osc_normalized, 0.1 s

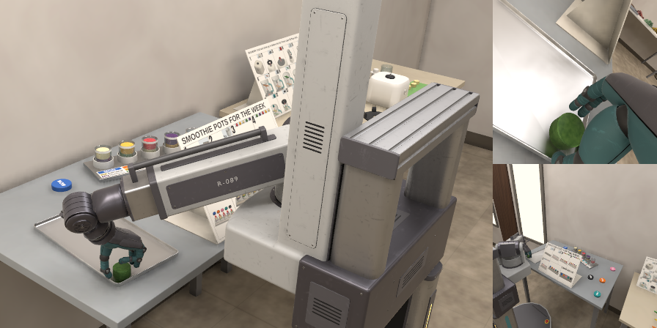R 373 269 27, 0 0 -100, -14 -99 0, 58, tips 15 11 122, 24 84 123, 7 84 123, -9 31 78, -18 32 70. Base. Camera -549 1120 914, 51 -74 -44, -80 -59 6

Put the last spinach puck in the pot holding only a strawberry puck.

[0.000, 0.000, 0.000, 0.000, 0.000, 0.000, -0.16, -0.001, 0.030, 0.000, 0.000, -0.020, 0.000, 0.000, -0.016, 0.000, 0.000, 0.000, 0.000, 0.000, 0.000, 0.000, 0.000, 0.000, 0.000]
